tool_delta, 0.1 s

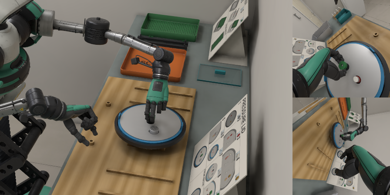R -117 932 1191, 60 77 -23, 37 -1 93, 24, tips 15 20 124, 15 74 126, 6 43 74, -10 40 66, -21 40 59. L 81 1034 1466, 0 100 1, 17 -1 98, 27, tips 14 -27 124, 23 -70 125, 6 -68 125, -11 -42 56, -22 -41 51. Base. Camera 1149, 3 55 84, 100 -6 0

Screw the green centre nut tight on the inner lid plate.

R500500499500500500501t500500500i500500500m500501500r500500499l500500499 L501501499500499461503t501501500i500497500m500499500r500500500l501500500 B500500500
